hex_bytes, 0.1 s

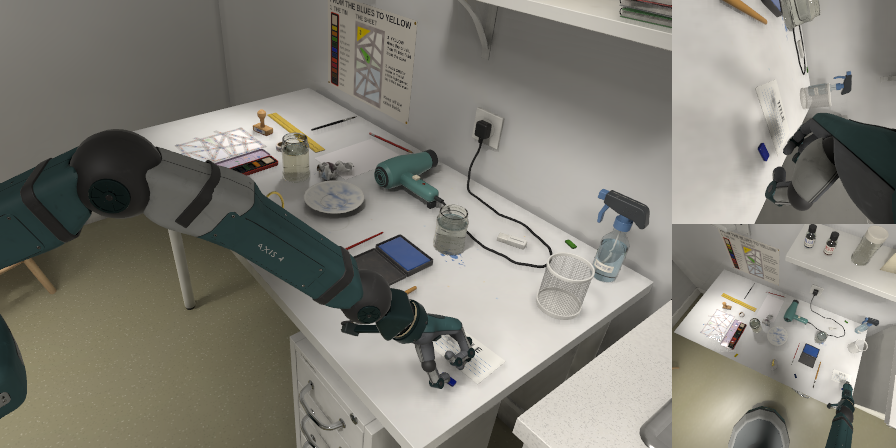R 197 690 548, 38 83 -40, 73 -1 68, 12, tips 17 27 106, 17 66 108, 6 43 74. Base. Camera 717, 0 58 81, 100 -1 0

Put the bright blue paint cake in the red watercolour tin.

84580F8387D97EC811DE3800800800800800800800800800800800800
